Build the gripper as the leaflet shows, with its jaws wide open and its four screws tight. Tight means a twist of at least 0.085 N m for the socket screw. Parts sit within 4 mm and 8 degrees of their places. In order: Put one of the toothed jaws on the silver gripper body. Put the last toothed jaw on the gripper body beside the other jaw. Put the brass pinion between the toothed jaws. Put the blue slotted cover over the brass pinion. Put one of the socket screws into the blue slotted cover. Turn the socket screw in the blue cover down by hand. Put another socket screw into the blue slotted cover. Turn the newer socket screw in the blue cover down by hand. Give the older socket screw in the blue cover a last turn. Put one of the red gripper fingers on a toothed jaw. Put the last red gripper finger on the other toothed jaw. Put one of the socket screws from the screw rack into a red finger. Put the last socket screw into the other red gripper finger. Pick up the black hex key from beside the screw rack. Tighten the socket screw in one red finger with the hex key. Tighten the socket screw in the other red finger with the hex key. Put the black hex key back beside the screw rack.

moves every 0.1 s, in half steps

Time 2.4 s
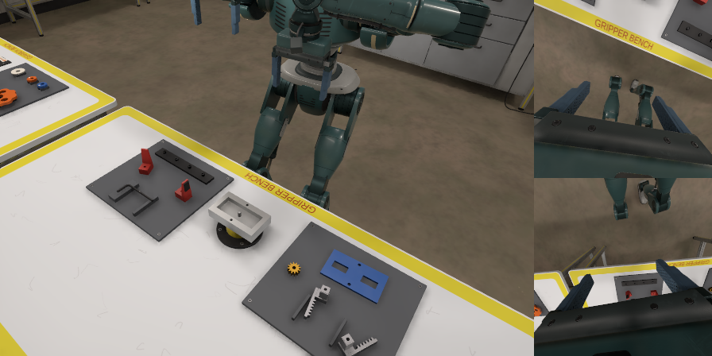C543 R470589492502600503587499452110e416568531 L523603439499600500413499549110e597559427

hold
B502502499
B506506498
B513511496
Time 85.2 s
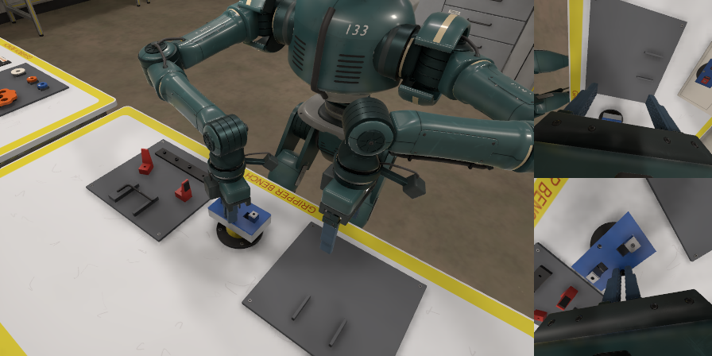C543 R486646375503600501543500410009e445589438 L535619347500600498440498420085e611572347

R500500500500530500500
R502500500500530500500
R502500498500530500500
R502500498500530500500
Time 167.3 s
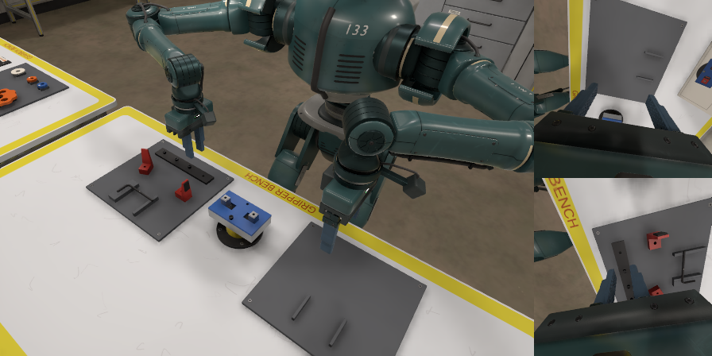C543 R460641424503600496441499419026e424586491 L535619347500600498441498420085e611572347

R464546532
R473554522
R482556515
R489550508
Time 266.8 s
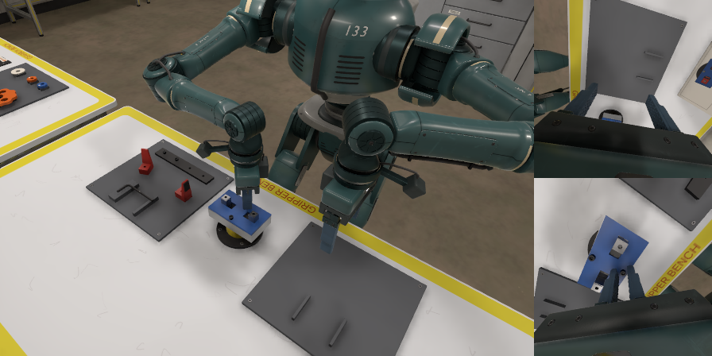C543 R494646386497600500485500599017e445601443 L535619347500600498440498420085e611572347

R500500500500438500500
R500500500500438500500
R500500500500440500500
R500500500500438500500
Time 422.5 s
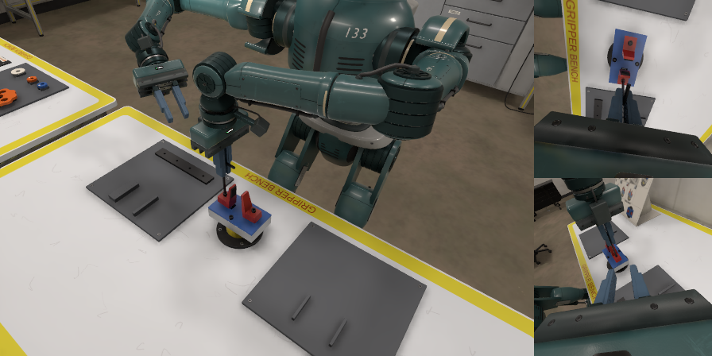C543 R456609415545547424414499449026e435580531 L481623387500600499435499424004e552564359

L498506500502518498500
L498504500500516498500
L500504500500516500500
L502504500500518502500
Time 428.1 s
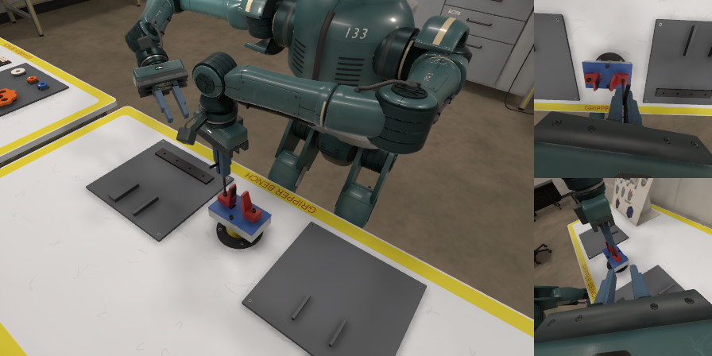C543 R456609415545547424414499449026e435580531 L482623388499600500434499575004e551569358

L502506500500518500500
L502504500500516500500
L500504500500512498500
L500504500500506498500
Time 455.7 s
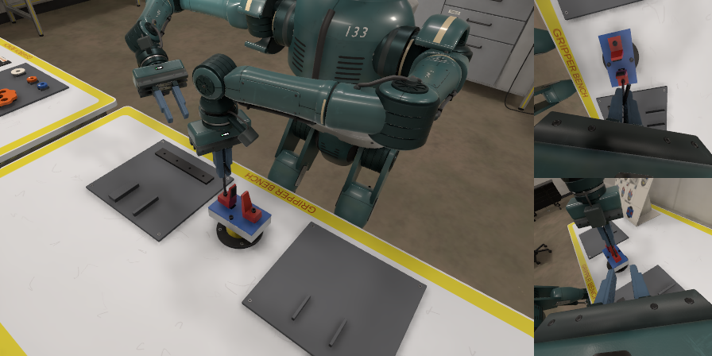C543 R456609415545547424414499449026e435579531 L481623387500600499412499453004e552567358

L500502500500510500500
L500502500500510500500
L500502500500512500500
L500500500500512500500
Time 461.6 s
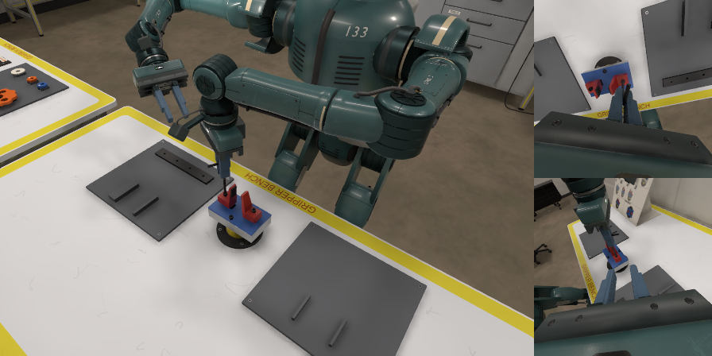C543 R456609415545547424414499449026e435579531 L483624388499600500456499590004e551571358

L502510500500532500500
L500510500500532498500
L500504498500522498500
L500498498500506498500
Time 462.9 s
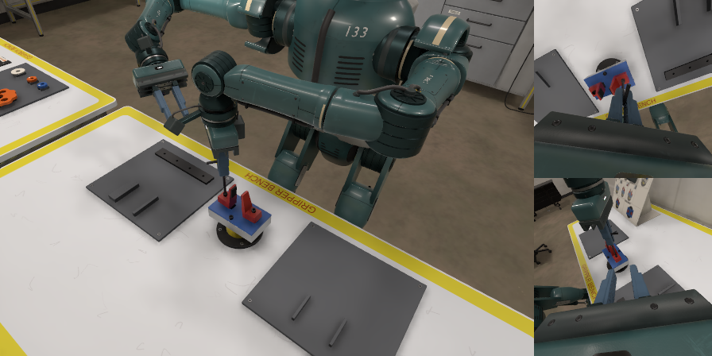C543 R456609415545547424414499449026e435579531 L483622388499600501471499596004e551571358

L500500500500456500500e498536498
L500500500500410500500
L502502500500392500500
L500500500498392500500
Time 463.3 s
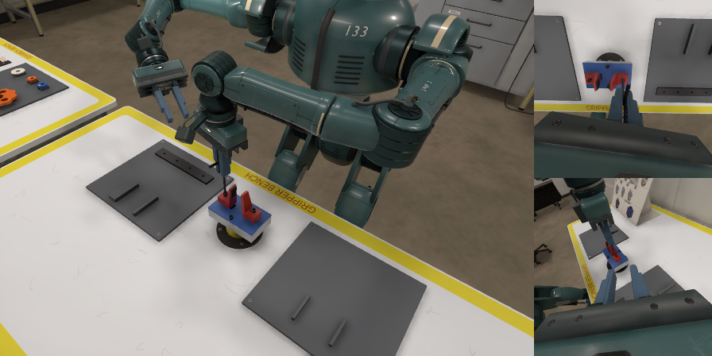C543 R456609415545547424414499449026e435579531 L482622388499600500427499568004e551575358

L500500500500394500500
L500500500500392500500
L500500498500390500500
L500498500500392500500
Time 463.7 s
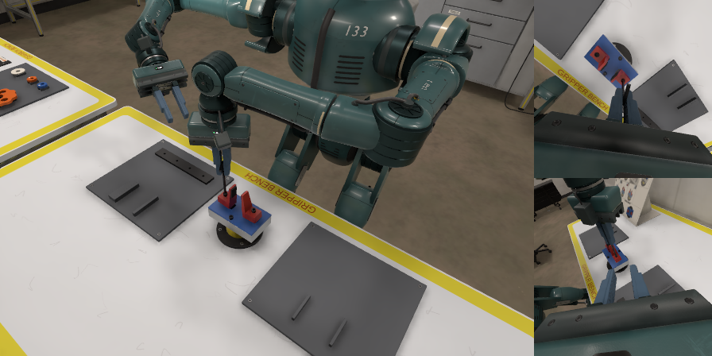C543 R456609415545547424414499449026e435579531 L481622388499600499400499495004e551575358

L500500500500392500500
L498502500500394500500
L498502500498392500500
L500500500498392500500
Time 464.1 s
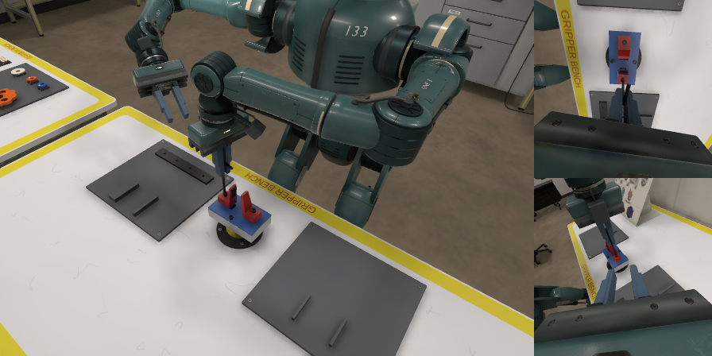C543 R456609415545547424414499449026e435579531 L481622387501600499434499425004e551574358

L502500500500392502500
L500500500500392502500
L500500500500392500500
L498500500500392498500
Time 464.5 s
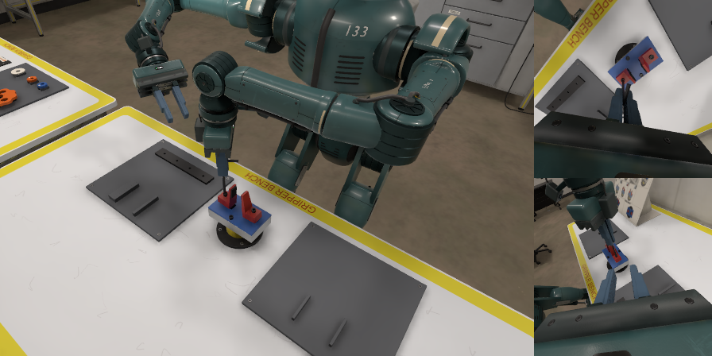C543 R456609415545547424414499449026e435579531 L481622386501600499509499400004e551574357

L500500500500392500500
L500500502500392500500
L502500500500392500500
L500500500500392500500
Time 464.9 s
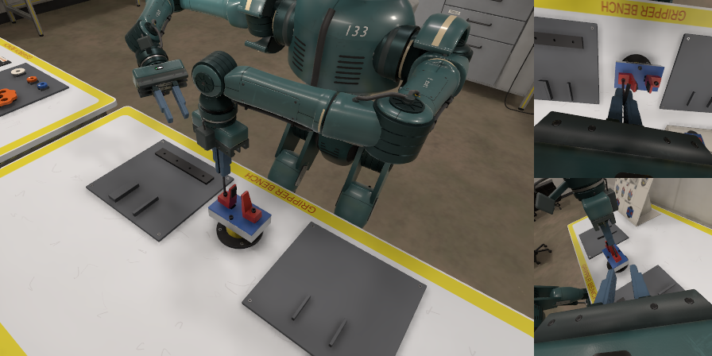C543 R456609415545547424414499449026e435579531 L482622386501600500578499437004e551573358

L500498500500392500500
L500498500500392500500
L500500502500392500500
L500500502500392500500
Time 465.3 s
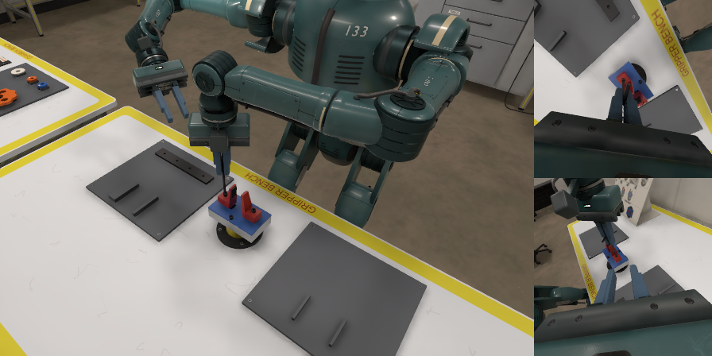C543 R456609415545547424414499449026e435579531 L483622386501600501600499502004e551572358

L500500502500392500500
L500500500500400500500e500488502
L500500500500436500500
hold
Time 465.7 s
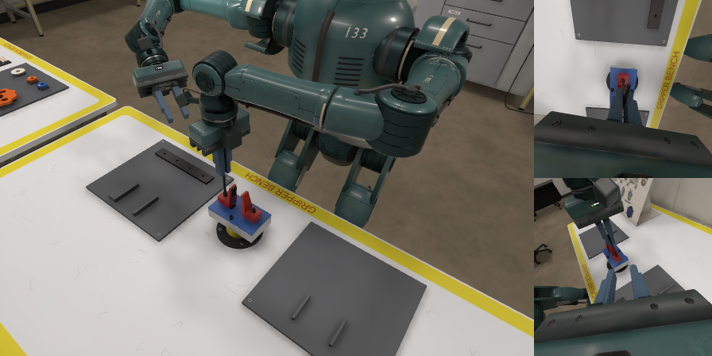C543 R456609415545547424414499449026e435580531 L484622387500600501570499571004e551570358

hold
L500500500500500500500
hold
hold
L500504500
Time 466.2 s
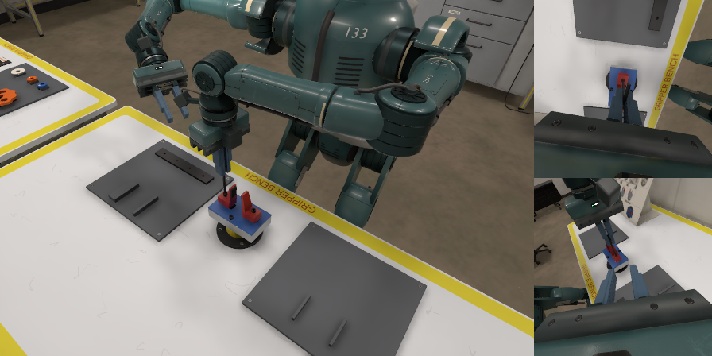C543 R456609415545547424414499449026e435580531 L483622387500600501569499572004e551570358

L500506500
L500508500
L500508500
L500510500
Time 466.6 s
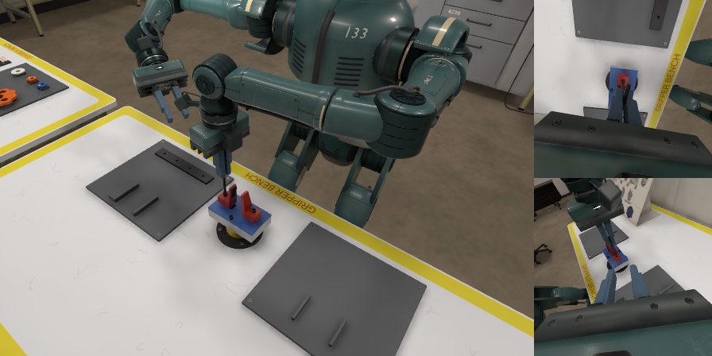C543 R456609415545547424414499449026e435580531 L483624387500600501569499572004e551571358

L500508500502504500500
L500508500502528500500
L500508500500556500500
L500508500500568500500
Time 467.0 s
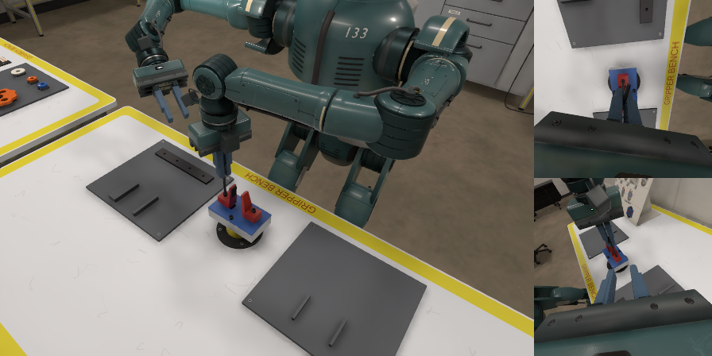C543 R456609415545547424414499449026e435580531 L483624387500600501586499551004e551571358

L500508500500570500500
L500508500500572500500
L500508500500572500500
L500506498502572500500
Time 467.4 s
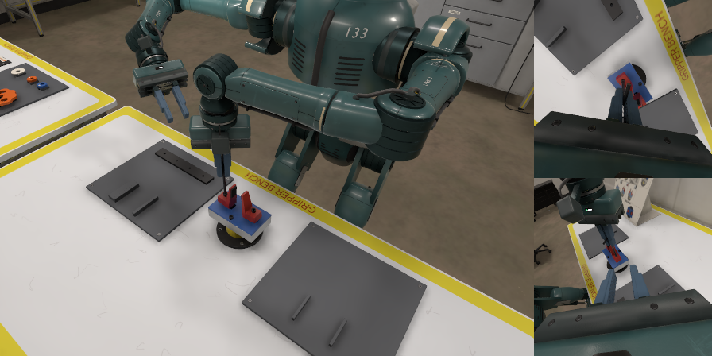C543 R456609415545547424414499449026e435580531 L483624386501600501600499501004e551572358

L500506498502570500500
L500506500500570500500
L500508500500572500500
L500508500500572500500
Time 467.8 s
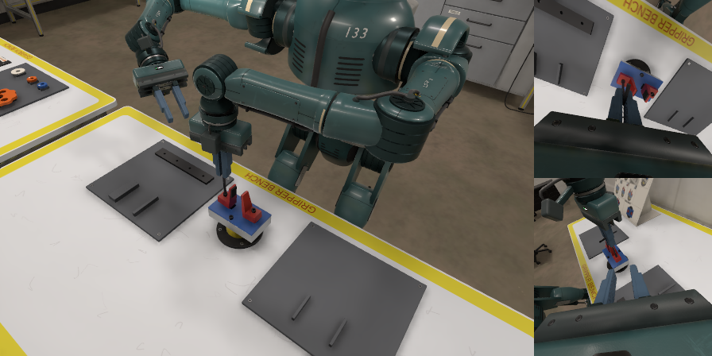C543 R456609415545547424414499449026e435580531 L483624386501600500591499457004e551573358

L500506500500572500500
L500506500500572500500
L500508500500570500500
L500508500500572500500
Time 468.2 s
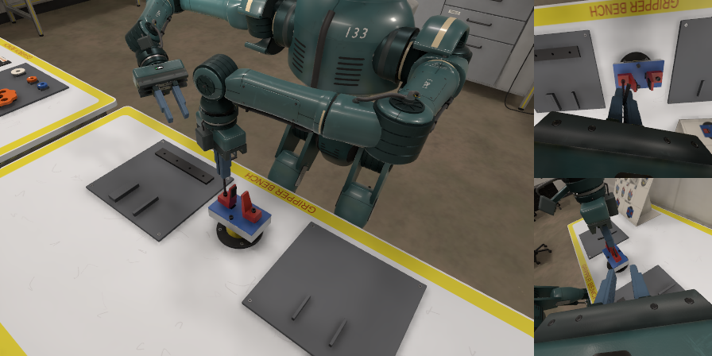C543 R456609415545547424414499449026e435580531 L482624386501600499552499414004e551573357

L500508500500572500500
L500508500500572500500
L500506500500570500500
L500508500500570500500
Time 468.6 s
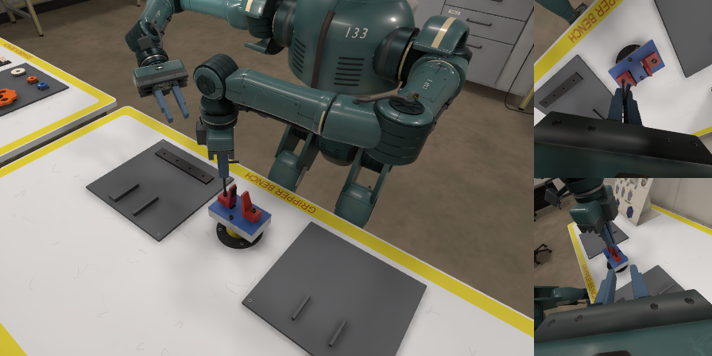C543 R456609415545547424414499449026e435580531 L481624386501600498502498400004e551574357

L500508498502572500500
L498506498502572498500
L500506500500570500500
L498508500500572500500
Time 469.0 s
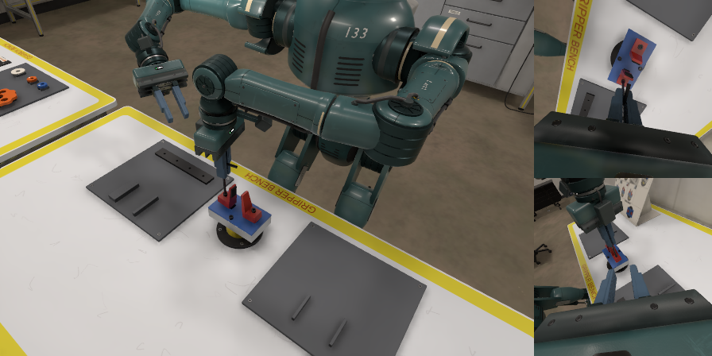C543 R456609415545547424414499449026e435580531 L481624387501600498458499409004e551574358

L498506500500572500500
L498506500500572500500
L500508500500570502500
L498508500502570500500
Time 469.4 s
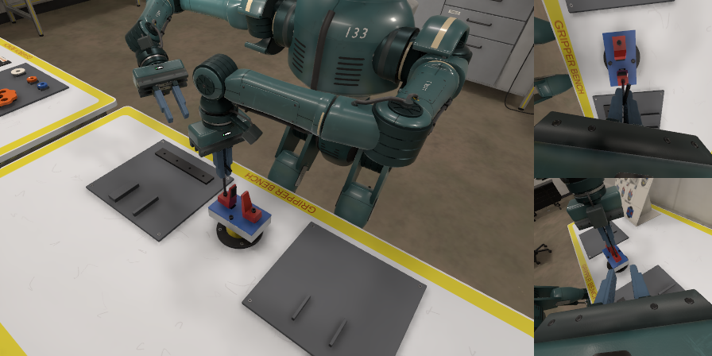C543 R456609415545547424414499449026e435580531 L481624387500600498414499448004e551575358

L500506500502570500500
L500506500502572500500
L500508502500572500500
L500508502500572500500
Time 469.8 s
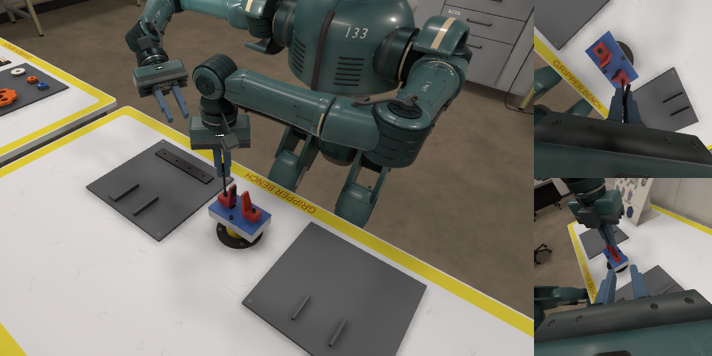C543 R456609415545547424414499449026e435580531 L481624388499600498400499498004e551575358

L500508500502572500500
L500508500502572500500
L500506500502570500500
L500508502500570500500
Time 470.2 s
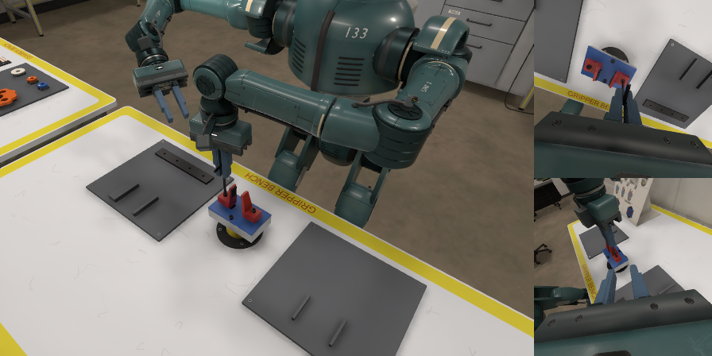C543 R456609415545547424414499449026e435580531 L482624388499600499412499548004e551575358

L500508500502572500500
L500508500502572500500
L498508500502570498500
L500506500500572500500
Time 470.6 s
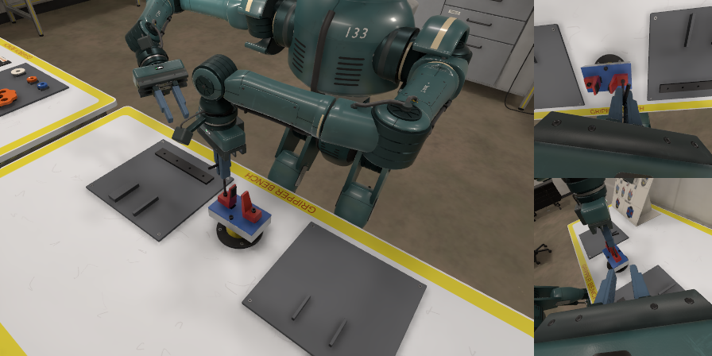C543 R456609415545547424414499449026e435580531 L482624388499600500448499585004e551576358

L500508500500566500500
L500508500500542500500
L500508500500516500500
hold
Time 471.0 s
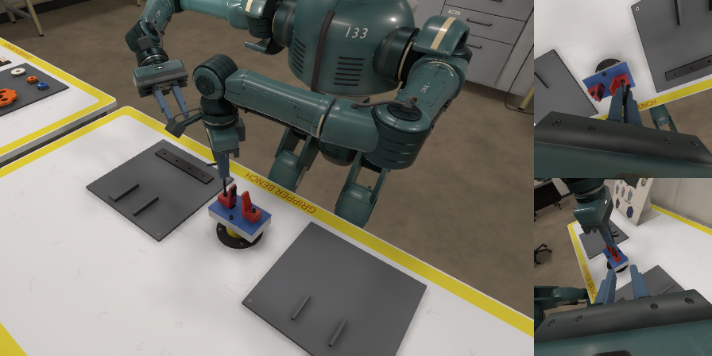C543 R456609415545547424414499449026e435580531 L483624388499600500472499596004e551576358

hold
L500504500
L500500500
L500496502
L500494502500492500500
L500494502500456500500
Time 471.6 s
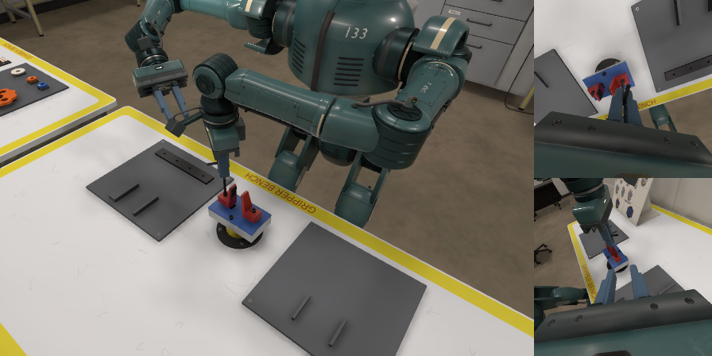C543 R456609415545547424414499449026e435580531 L483623388499600500471499596004e551576358

L500496500502416500500
L500498498502396500500
L500500498500392500500
L500500498500392500500
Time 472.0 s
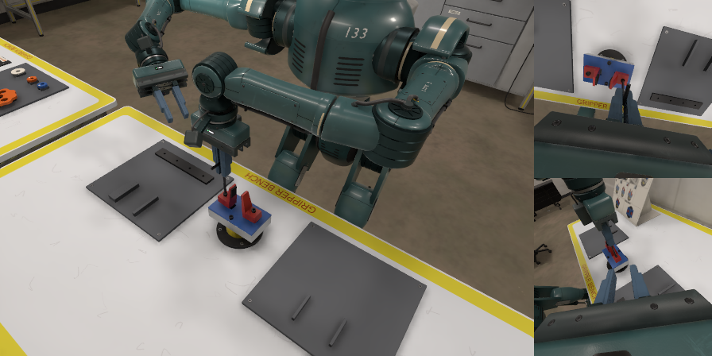C543 R456609415545547424414499449026e435580531 L482623388499600500415499553004e551575358

L498500500500392500500
L498500500500392500500
L500500500500392500500
L500500500500392500500
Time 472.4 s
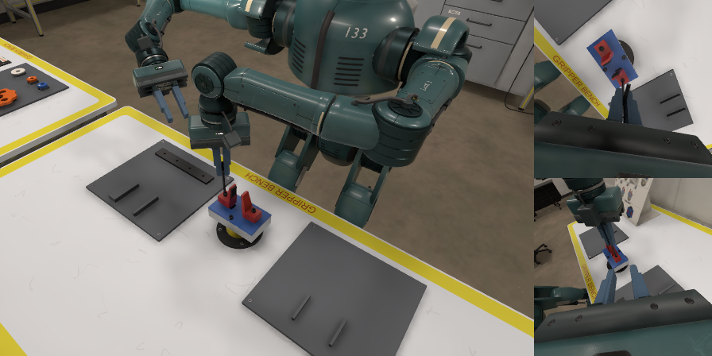C543 R456609415545547424414499449026e435580531 L481623388499600499403499476004e551575358

L500502500498392500500
L500502502498392500500
L500500500500392500500
L500500500500392500500
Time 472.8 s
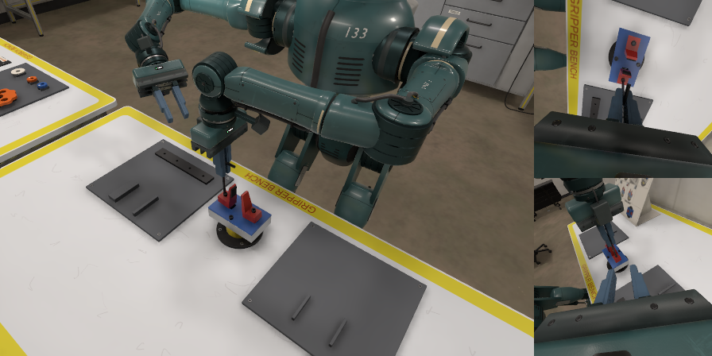C543 R456609415545547424414499449026e435580531 L481623387500600498450499413004e551574358

L502500500500392500500
L500500500500392500500
L500500500500392500500
L500500500500392500500
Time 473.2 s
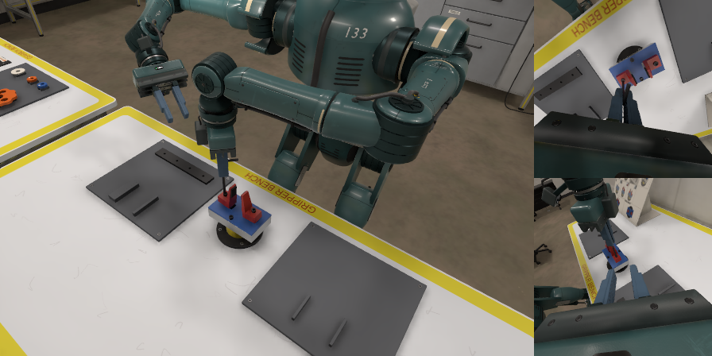C543 R456609415545547424414499449026e435580531 L481623386501600499528499404004e551573358

L500498500500392500500
L500498500500392500500
L500500500500392500500
L500500500500392500500
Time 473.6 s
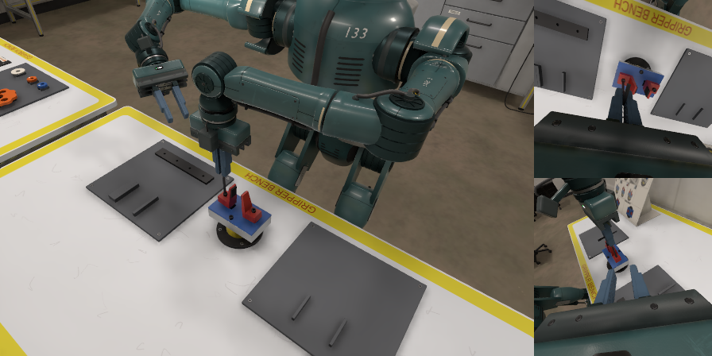C543 R456609415545547424414499449026e435580531 L482623386502600500589499454004e551572358

L500498498500392500500
L500498500500392500500
L500500500500392500500
L502500500500394500500
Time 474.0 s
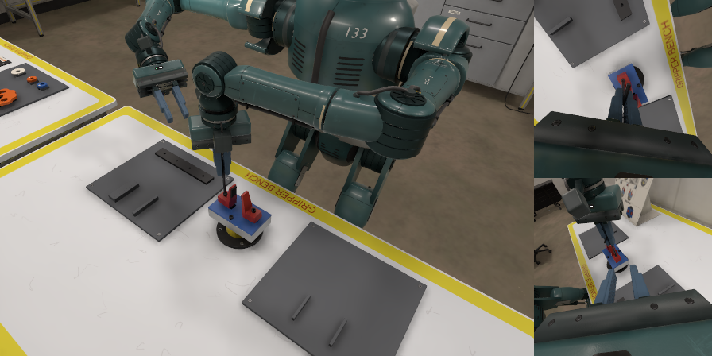C543 R456609415545547424414499449026e435580531 L483622386501600501597499523004e551571358

L502500500500400500500
L500500500500436500500
hold
hold
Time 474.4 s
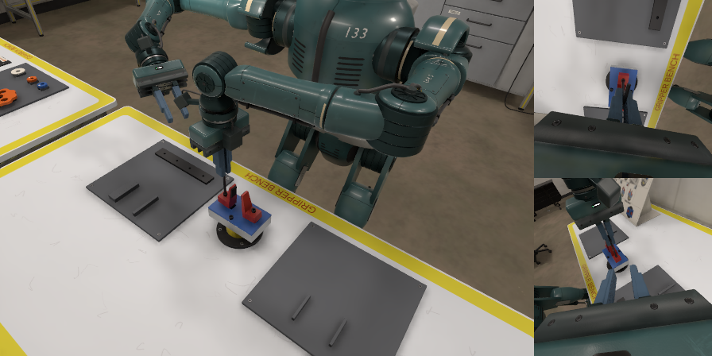C543 R456609415545547424414499449026e435580531 L484622387500600501569499572004e551570358

L500500500500500500500
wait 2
L500504500
L500506500
L500508500
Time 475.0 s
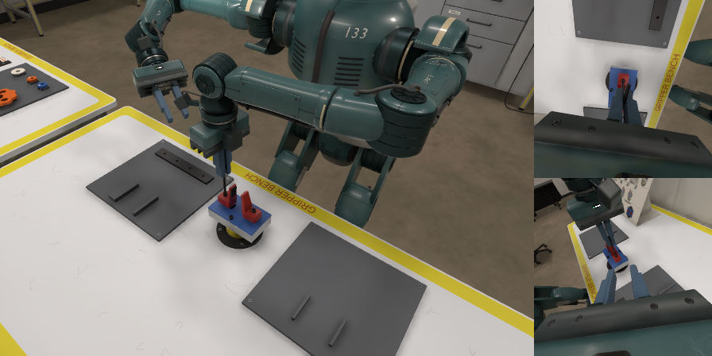C543 R456609415545547424414499449026e435580531 L484623387500600502569499572004e551570358

L500508500
L500508500
L500506500500504500500
L500508500500528500500
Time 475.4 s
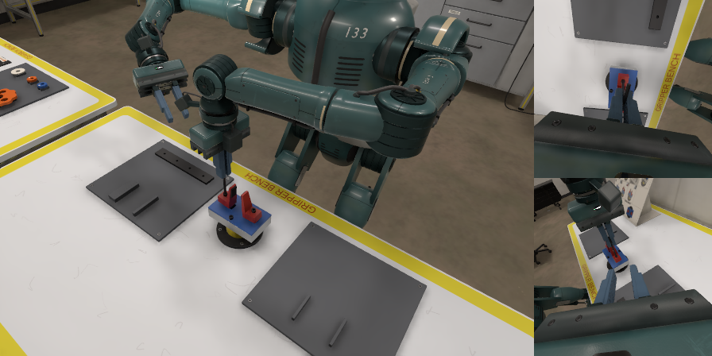C543 R456609415545547424414499449026e435580531 L484624387500600501572499570004e551571358

L500508500500556500500
L500508500500568500500
L500508500500570500500
L500506500500572500500
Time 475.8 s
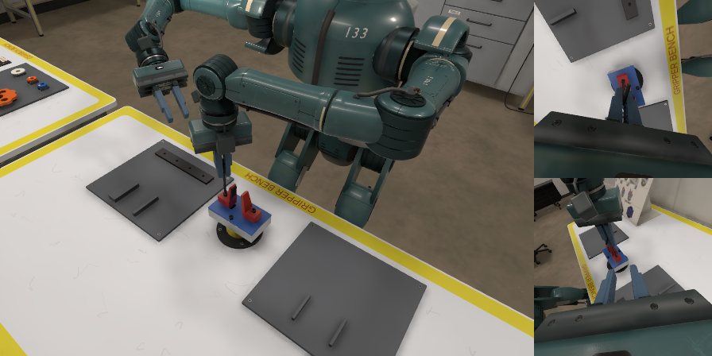C543 R456609415545547424414499449026e435580531 L483624387500600501594499534004e551572358

L500508500500570500500
L500508500500572498500
L500506500500572498500
L500506500500570500500
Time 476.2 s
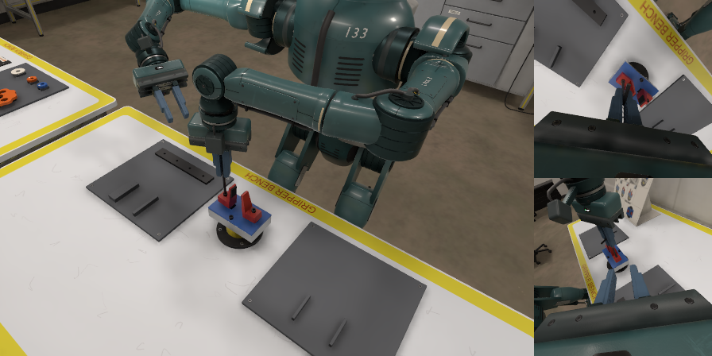C543 R456609415545547424414499449026e435580531 L483624386502600500598499482004e551572358

L500508498502570500500
L500506498502572500500
L500506498500572500500
L500508500498572500500
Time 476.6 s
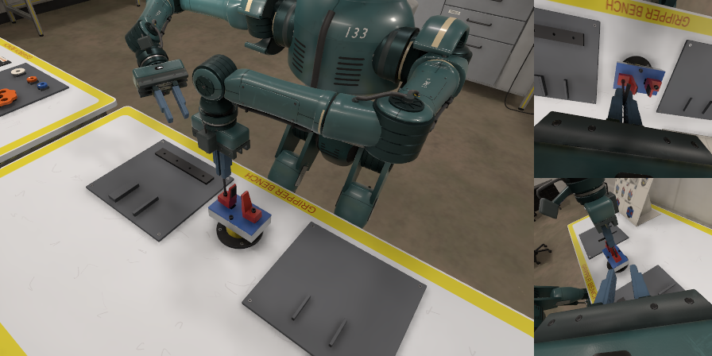C543 R456609415545547424414499449026e435580531 L482624386502600500572499431004e551573358

L500508498500570500500
L500508498500572500500
L500506500500572500500
L500508498500570500500
